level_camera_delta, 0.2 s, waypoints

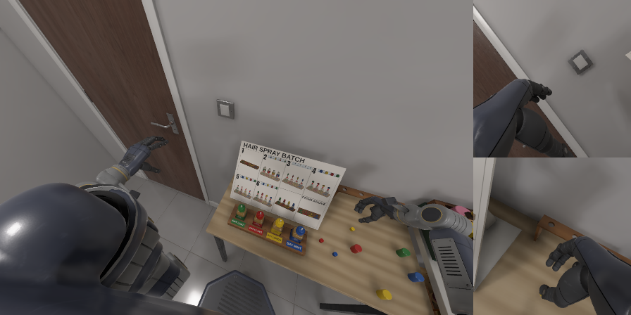R 499 626 254, -31 95 -5, 33 16 93, 31, tips 15 24 125, 23 70 125, 6 70 126, -10 40 66, -21 39 60. L -287 440 403, 27 71 66, -27 71 -65, 96, tips 15 12 123, 21 -106 124, 4 -106 125, -13 -107 122, -28 -104 102. Base. Camera 733, 0 74 67, 100 0 0

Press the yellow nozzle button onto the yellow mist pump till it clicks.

R505523484503499482500t500500500i500500500m500500500r500500500l500500500 L500500500 B500500500
